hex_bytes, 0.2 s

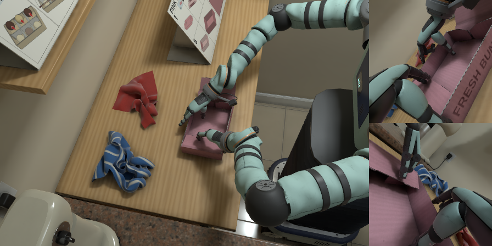R -65 1005 594, -31 94 -18, -81 -35 -47, 60, tips 13 -10 103, 13 89 104, 5 37 61. L 8 989 485, -12 99 8, 82 14 -56, 81, tips 13 6 102, 18 -89 104, 3 -89 105. Base. Camera 1038, -8 86 50, 100 9 0

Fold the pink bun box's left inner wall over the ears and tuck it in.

8387DF83B8078607204258008008008008008008008008008038057FC80080080000080D7FC805800800800800800800800800800
